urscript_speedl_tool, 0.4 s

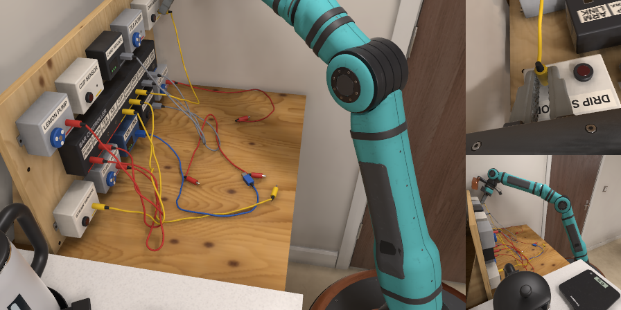R -189 457 1163, -52 85 9, -18 0 -98, 12. Camera 738, -1 65 76, 100 1 0

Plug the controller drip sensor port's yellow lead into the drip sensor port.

speedl(in_tool([-0.010, -0.001, 0.006, 0.00, 0.00, 0.00]), a=5)
rq_move(255)
